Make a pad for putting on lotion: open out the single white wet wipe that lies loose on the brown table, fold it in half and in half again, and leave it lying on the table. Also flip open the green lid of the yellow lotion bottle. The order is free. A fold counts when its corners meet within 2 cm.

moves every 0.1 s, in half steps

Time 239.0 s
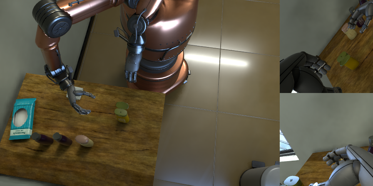C569 R441737331591534479477500403052t513507605i518572605m503571605r489572602e425652376 L484714357500600500523500597040t512487604i517434605m503434605r490434602e533617422

hold
hold
hold
hold
hold
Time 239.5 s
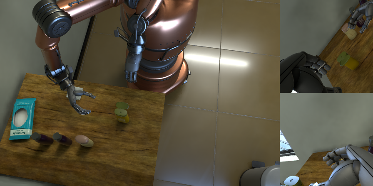C569 R441737331591534479478500403052t513507605i518572605m503571605r489572602e425653376 L484714357500600500523500597040t512487604i517434605m503434605r490434602e534617422

done
